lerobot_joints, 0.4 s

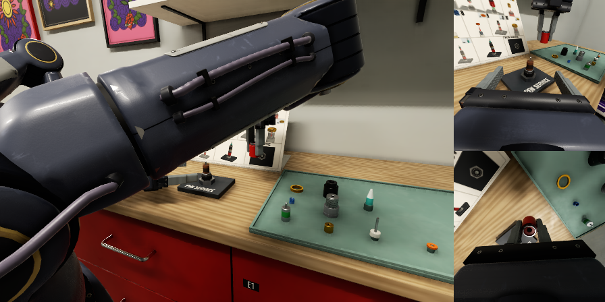R joints 26 62 64 64 -71 92 -113, 601 -221 110, 0 0 -100, -60 -80 0, 29. L joints 3 66 15 119 149 68 -31, 502 -61 64, 73 -68 -9, -68 -73 0, 110. Torso joints 531. Base. Camera 16 -403 288, 87 40 -29, 41 -91 -3
{"right_j1.pos": 25.8, "right_j2.pos": 62.1, "right_j3.pos": 64.0, "right_j4.pos": 64.3, "right_j5.pos": -70.7, "right_j6.pos": 91.6, "right_j7.pos": -112.8, "right_grip.pos": 27, "left_j1.pos": 3.1, "left_j2.pos": 66.3, "left_j3.pos": 15.3, "left_j4.pos": 119.5, "left_j5.pos": 149.4, "left_j6.pos": 67.8, "left_j7.pos": -30.9, "left_grip.pos": 100, "t1.pos": 531.1, "forward.pos": 0.0, "left.pos": 0.0, "turn_left.pos": 0.0}

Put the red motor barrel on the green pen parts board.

{"right_j1.pos": 27.2, "right_j2.pos": 65.6, "right_j3.pos": 62.1, "right_j4.pos": 50.3, "right_j5.pos": -73.0, "right_j6.pos": 91.8, "right_j7.pos": -126.8, "right_grip.pos": 0, "left_j1.pos": 3.0, "left_j2.pos": 66.1, "left_j3.pos": 15.3, "left_j4.pos": 119.6, "left_j5.pos": 149.5, "left_j6.pos": 67.7, "left_j7.pos": -30.9, "left_grip.pos": 100, "t1.pos": 530.1, "forward.pos": 0.0, "left.pos": 0.2, "turn_left.pos": 0.0}
